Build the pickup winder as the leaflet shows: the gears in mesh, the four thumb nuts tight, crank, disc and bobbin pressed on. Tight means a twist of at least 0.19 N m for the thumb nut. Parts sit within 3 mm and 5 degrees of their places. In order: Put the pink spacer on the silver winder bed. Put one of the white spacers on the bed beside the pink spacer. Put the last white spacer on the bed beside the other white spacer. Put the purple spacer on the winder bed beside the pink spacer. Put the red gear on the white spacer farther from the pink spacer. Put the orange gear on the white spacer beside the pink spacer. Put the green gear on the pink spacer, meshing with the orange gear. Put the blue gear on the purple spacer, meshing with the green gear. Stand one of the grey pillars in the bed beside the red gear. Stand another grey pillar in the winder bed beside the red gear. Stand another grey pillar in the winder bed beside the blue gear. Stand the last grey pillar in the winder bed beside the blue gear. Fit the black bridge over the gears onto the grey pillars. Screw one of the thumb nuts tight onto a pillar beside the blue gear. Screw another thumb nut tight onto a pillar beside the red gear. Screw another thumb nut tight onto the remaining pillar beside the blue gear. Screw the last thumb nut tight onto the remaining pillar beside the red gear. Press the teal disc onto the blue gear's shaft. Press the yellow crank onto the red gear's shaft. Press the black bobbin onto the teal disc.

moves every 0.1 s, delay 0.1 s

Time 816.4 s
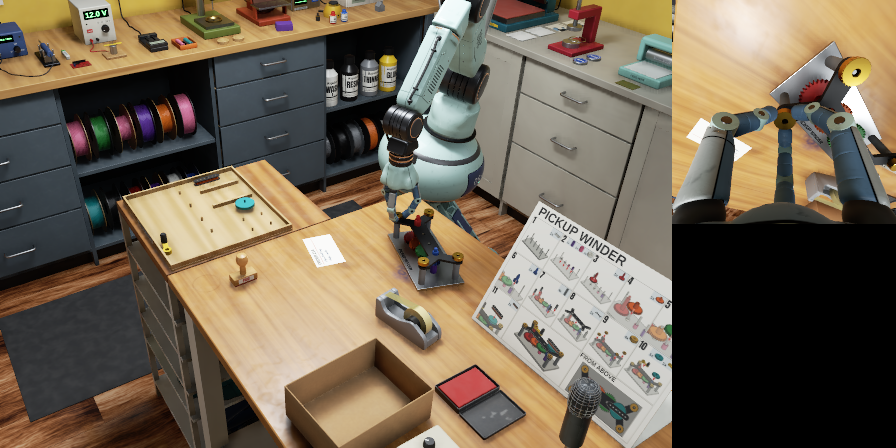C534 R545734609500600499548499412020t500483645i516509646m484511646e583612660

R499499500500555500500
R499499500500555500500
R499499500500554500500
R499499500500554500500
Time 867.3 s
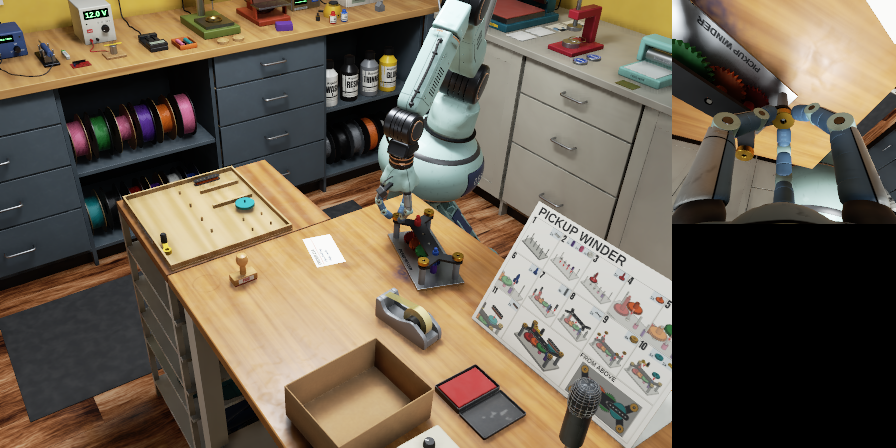C534 R545735609500600503456498590019t500483646i515509646m485509646e583613658

Rt500509497i490494496m510494496
Rt500509496i489494495m511494494
Rt500510495i488493494m513493493
R500500500500505500500t500511495i487492493m514493493
R500500500500513501500i486491492m515492492
R500500500500519501500t500512494i485491491m515491491
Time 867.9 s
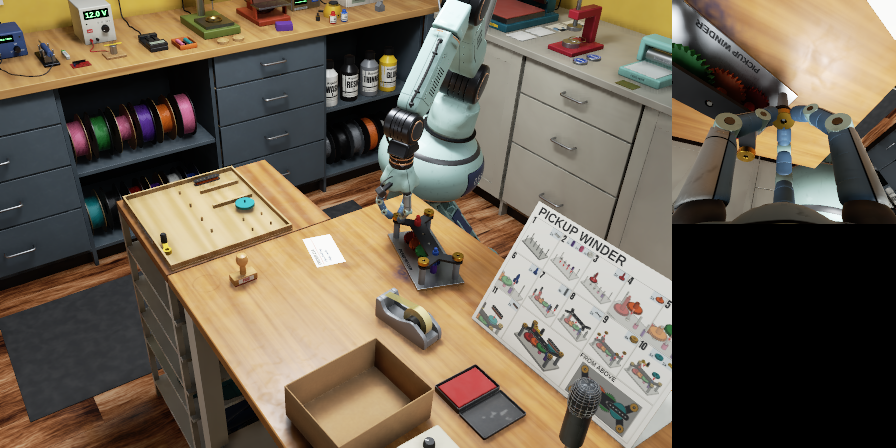C534 R545735608500600503461498592016t500484646i515508646m486509646e583613658

R500500500500521500500
R499500500500522500500t500514493i482492490m515488490
R499500500500522501500i480493489m515486490
R500499500500522501500t500515492i479494489m515484489
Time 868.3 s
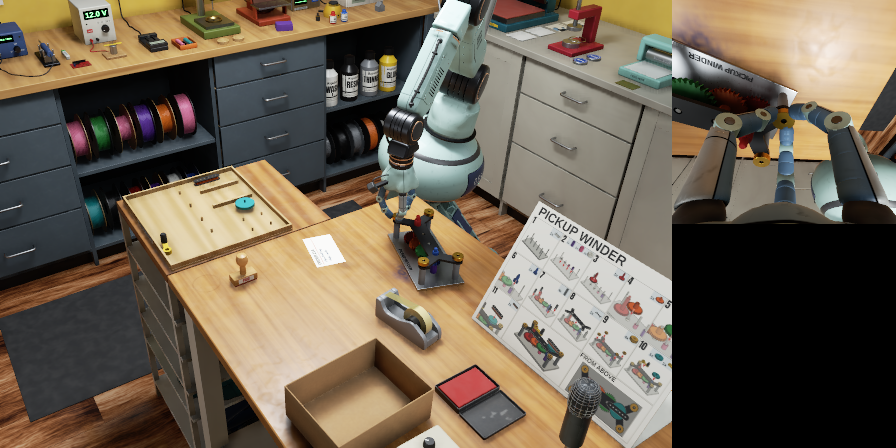C534 R545735608500600503491497600016t500484646i516505646m488511645e583613658

R500499500500521500500t500516491i478495488m515482488
R501499499500517500500t500517491i477496488m516480487
R501499499t500517491i476497488m516478486
Rt500518491i475498487m516476485
